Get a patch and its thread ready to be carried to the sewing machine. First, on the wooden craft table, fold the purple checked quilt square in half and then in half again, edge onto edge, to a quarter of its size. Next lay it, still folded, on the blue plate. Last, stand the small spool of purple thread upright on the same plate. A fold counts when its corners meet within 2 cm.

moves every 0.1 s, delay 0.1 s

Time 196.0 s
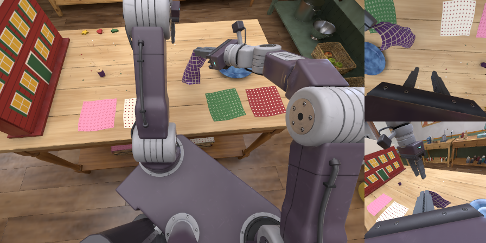C564 R515614380439547564572500569002e556556278 L485623405501600508400500509040e484553335

hold
hold
hold
hold
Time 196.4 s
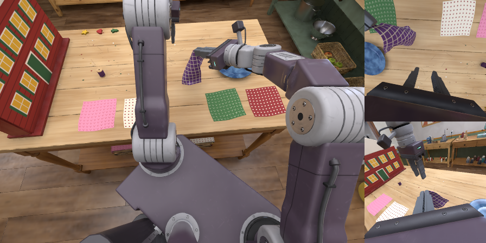C564 R515614380439547564572500569002e556556278 L485623405501600508400500509040e484553335

hold
hold
hold
hold
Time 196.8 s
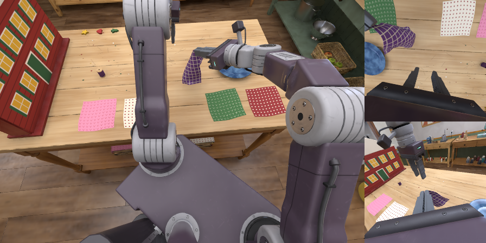C564 R515614380439547564572500569002e556556278 L485623405501600508400500509040e484553335

hold
hold
hold
hold
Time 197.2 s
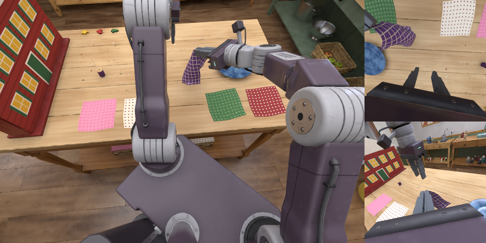C564 R515614380439547564572500569002e556556278 L485623405501600508400500509040e484553335

hold
hold
hold
hold
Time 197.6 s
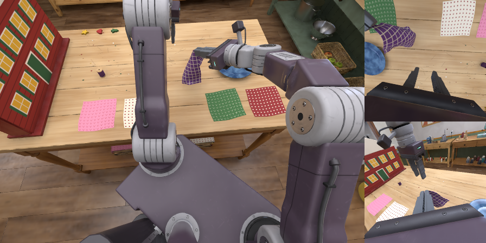C564 R515614380439547564572500569002e556556278 L485623405501600508400500509040e484553335

hold
hold
hold
hold
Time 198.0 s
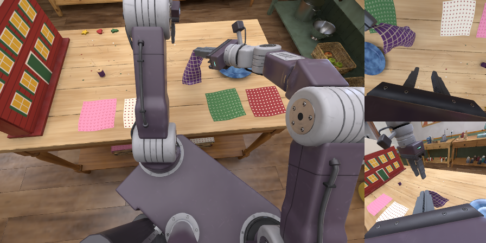C564 R515614380439547564572500569002e556556278 L485623405501600508400500509040e484553335

hold
hold
hold
hold
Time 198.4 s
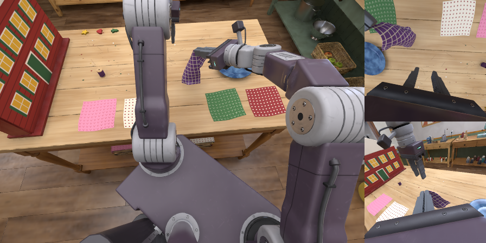C564 R515614380439547564572500569002e556556278 L485623405501600508400500509040e484553335

hold
hold
hold
hold
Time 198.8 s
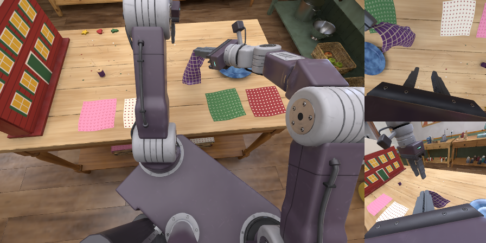C564 R515614380439547564572500569002e556556278 L485623405501600508400500509040e484553335

hold
hold
hold
hold
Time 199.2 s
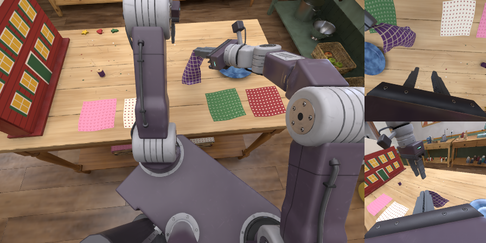C564 R515614380439547564572500569002e556556278 L485623405501600508400500509040e484553335

hold
L512500496498506496500
L524500494496511493503
L529501494495513491500
L530501494496513490500
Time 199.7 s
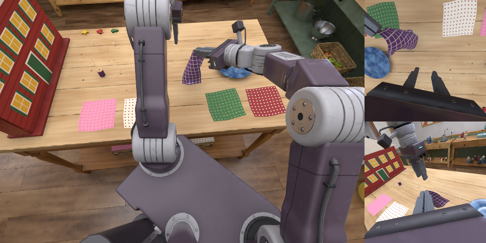C564 R515614380439547564572500569002e556556278 L492623404508600504402507519040e485555338

L529502494496513490500
L529502494497513490500
L529503494497512490500
L529503493497512489500
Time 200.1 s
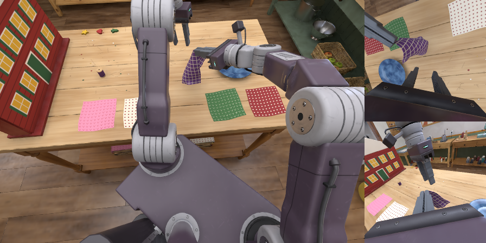C564 R515614380439547564572500569002e556556278 L504625402522597495410522537043e486559341

L529504493498512489500
L529504494499512489500
L529505494499512488500
L527506494499511489500
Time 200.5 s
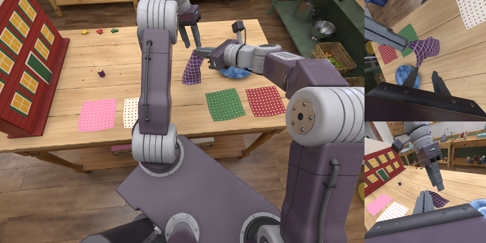C564 R515614380439547564572500569002e556556278 L515627400534593488420535549043e488563344

L520510495500507493500
L512514495500502497500
L508513495
L506511496
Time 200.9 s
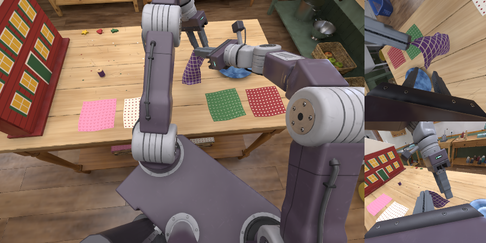C564 R515614380439547564572500569002e556556278 L524632398542589483430544557043e489566346

L503506497
hold
hold
hold
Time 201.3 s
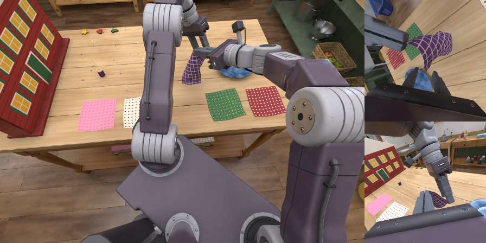C564 R515614380439547564572500569002e556556278 L525635397542589483430544557043e490566346

hold
hold
hold
L503505498500500500497
L505511498500500500487
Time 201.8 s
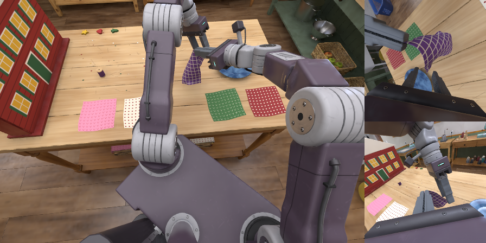C564 R515614380439547564572500569002e556556278 L526636397542589483430544557043e490566346

L506513497
L505511497500500500484
L504506497
L502502498
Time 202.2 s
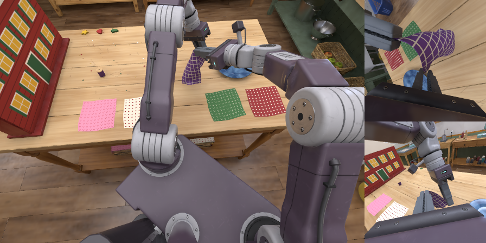C564 R515614380439547564572500569002e556556278 L527640396542589482430544556014e491567346

hold
hold
L500499498501500500486
hold
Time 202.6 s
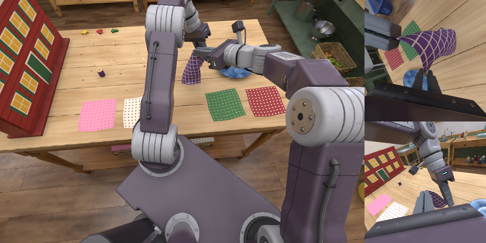C564 R515614380439547564572500569002e556556278 L528641396542589483430544557002e491567346

hold
hold
hold
hold
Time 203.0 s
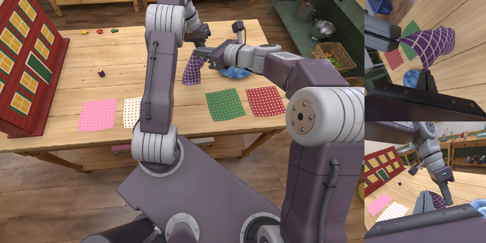C564 R515614380439547564572500569002e556556278 L528641396542589483430544557002e491566346

L500498499500499500500
R501499500 L500497503500496502500
R502500501501501501500 L499495508501492503500
R504501502 L499495513502488504500
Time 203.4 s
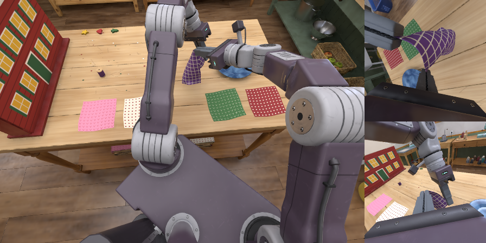C564 R515614380439546564572500569002e556556278 L528640398541590486426542553002e492566346

R505501503501502501500 L499494516503486504500
R505501505501502501500 L498494518503484504500
R506502506501502501500 L496494520503483504500
R507503508502502501500 L495493521503482504500
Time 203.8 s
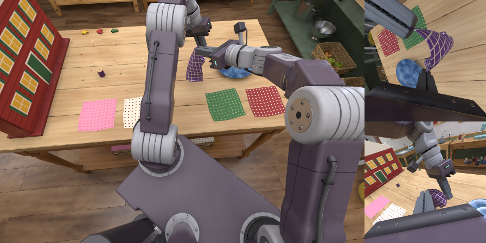C564 R517615382440545566574500567002e556557279 L527638405538593496415536538002e492565345

R509503509502503502500 L494493522504481504500
R510503510502503502500 L493492522504480504500
R510503510501503501500 L492492522504479503500
R510503511502502501500 L490491521504478502500
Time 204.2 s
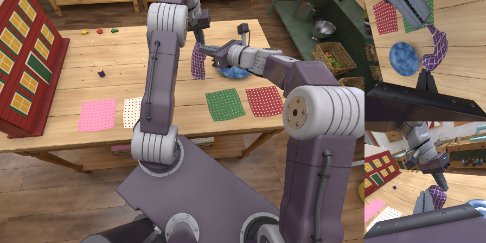C564 R521617388442542569576500564002e558561282 L524635416531594512405530510002e493565345

R510505512502503501500 L489491520503478502500
R511505513502503501500 L488491518503478502500
R512504513502503501500 L488491516504479501500
R512504513502503502500 L488491513504479500500
